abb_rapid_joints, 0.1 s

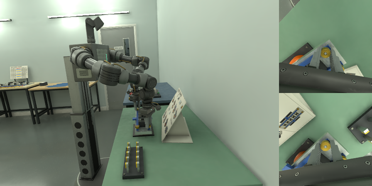R joints 70 42 -90 86 -75 -14 154, 520 -335 114, 0 0 -100, -37 -93 0, 26. L joints 78 -4 -110 96 -72 -14 150, 391 -13 115, 0 0 -100, 64 77 0, 24. Torso joints 881. Base. Camera 645 -1278 552, -17 96 -23, 98 16 -6
T_ROB_R: MoveAbsJ [70.1,41.5,-90.1,85.6,-75.2,-13.7,153.9], vmax, fine, tool0;
T_ROB_R: g_MoveTo 26.4;
T_ROB_L: MoveAbsJ [77.6,-4.1,-110.0,95.7,-72.2,-14.2,150.1], vmax, fine, tool0;
T_ROB_L: g_MoveTo 24.1;
Set_torso [881.3];
Set_base [0.0,0.0,0.0];

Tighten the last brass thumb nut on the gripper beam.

T_ROB_R: MoveAbsJ [70.1,41.5,-90.2,85.5,-75.2,-13.7,153.9], vmax, fine, tool0;
T_ROB_R: g_MoveTo 39.1;
T_ROB_L: g_MoveTo 0.0;
